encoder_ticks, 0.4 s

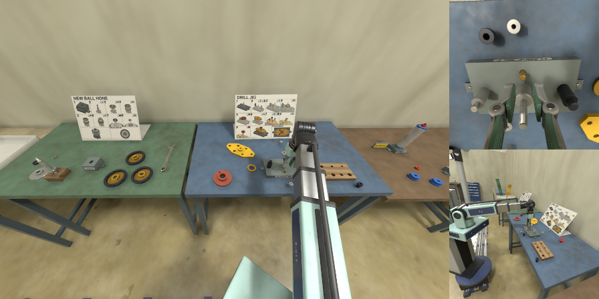R joints -21 100 85 85 0 -100 -14, 631 222 97, 0 0 -100, -57 82 0, 24. Torso joints 574. Base. Camera 22 215 717, 58 40 -71, 56 -83 0
1810,3187,85,85,2046,912,1888,24,574,0,0,2048

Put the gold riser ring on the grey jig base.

1734,3216,91,91,2046,882,1968,44,574,0,0,2048
